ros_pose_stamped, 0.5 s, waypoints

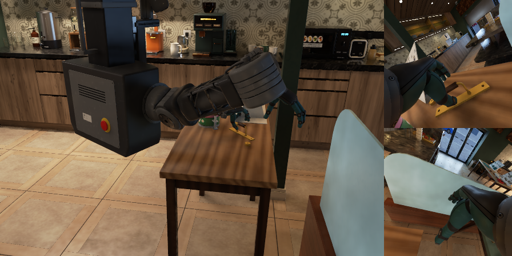R 362 -445 1054, 14 5 -99, 26 -96 -1, 96, tips 15 -12 123, 21 106 124, 4 106 125, -13 107 122. L 699 -80 843, 46 -15 -88, -83 27 -48, 57, tips 15 -11 125, 24 -85 126, 6 -82 125, -10 -40 66. Base. Camera -628 -878 1438, 70 60 -38, 65 -76 0
right_pose: {position: {x: 0.3622, y: -0.4452, z: 1.0535}, orientation: {x: -0.989, y: -0.132, z: -0.070, w: 0.016}}
right_gripper: {position: 0.0960}
right_thumb: {thumb_x: 0.0150, thumb_y: -0.0119, thumb_z: 0.1231}
right_index: {index_x: 0.0211, index_y: 0.1056, index_z: 0.1242}
right_middle: {middle_x: 0.0040, middle_y: 0.1062, middle_z: 0.1253}
right_ring: {ring_x: -0.0125, ring_y: 0.1067, ring_z: 0.1216}
left_pose: {position: {x: 0.6990, y: -0.0796, z: 0.8428}, orientation: {x: -0.569, y: 0.784, z: -0.202, w: 0.146}}
left_gripper: {position: 0.0571}
left_thumb: {thumb_x: 0.0148, thumb_y: -0.0110, thumb_z: 0.1245}
left_index: {index_x: 0.0238, index_y: -0.0845, index_z: 0.1256}
left_middle: {middle_x: 0.0061, middle_y: -0.0817, middle_z: 0.1254}
left_ring: {ring_x: -0.0100, ring_y: -0.0399, ring_z: 0.0656}
base: {forward: 0.0000, left: 0.0000, turn_left: 0.000}

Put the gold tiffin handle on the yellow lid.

left_pose: {position: {x: 0.6998, y: -0.0797, z: 0.8382}, orientation: {x: -0.569, y: 0.784, z: -0.202, w: 0.147}}
left_gripper: {position: 0.0423}
left_thumb: {thumb_x: 0.0149, thumb_y: -0.0192, thumb_z: 0.1244}
left_index: {index_x: 0.0238, index_y: -0.0744, index_z: 0.1254}
left_middle: {middle_x: 0.0060, middle_y: -0.0747, middle_z: 0.1252}
left_ring: {ring_x: -0.0100, ring_y: -0.0400, ring_z: 0.0649}
